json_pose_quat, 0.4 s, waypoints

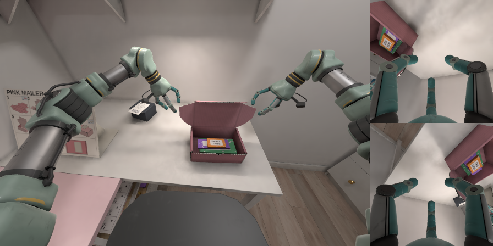R 621 -337 170, 9 42 -90, -21 89 40, 63, tips 0 -40 147, 34 20 147, -34 20 146. L 622 86 172, 9 -42 -90, 22 89 -39, 63, tips 0 40 147, 34 -20 147, -34 -20 147. Base. Camera 111 3 519, 74 3 -67, 5 -100 0
{"right": {"position": [0.621, -0.337, 0.170], "rotation": [0.067, -0.095, 0.971, 0.211], "gripper": 0.063, "thumb": [0.000, -0.040, 0.147], "index": [0.034, 0.020, 0.147], "middle": [-0.034, 0.020, 0.146]}, "left": {"position": [0.622, 0.086, 0.172], "rotation": [0.068, 0.098, 0.971, -0.209], "gripper": 0.063, "thumb": [0.000, 0.040, 0.147], "index": [0.034, -0.020, 0.147], "middle": [-0.034, -0.020, 0.147]}, "base": [0.000, 0.000, 0.000]}

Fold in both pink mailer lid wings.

{"right": {"position": [0.624, -0.317, 0.172], "thumb": [0.000, -0.040, 0.146], "index": [0.035, 0.020, 0.147], "middle": [-0.034, 0.020, 0.147]}, "left": {"position": [0.623, 0.068, 0.174], "gripper": 0.064, "thumb": [0.000, 0.039, 0.147], "index": [0.034, -0.019, 0.147], "middle": [-0.034, -0.019, 0.147]}}
